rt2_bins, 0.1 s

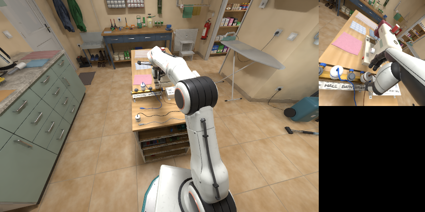R 771 307 172, 0 0 -100, 100 -1 0, 56, tips 21 28 177, 34 105 178, 8 105 178, -14 57 94, -30 56 85. Camera 21 170 686, 67 10 -74, 16 -99 0

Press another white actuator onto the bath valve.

0 125 129 143 128 128 131 149 128 128 128 128 128 128 128 128 128 128 128 128 128 128 128
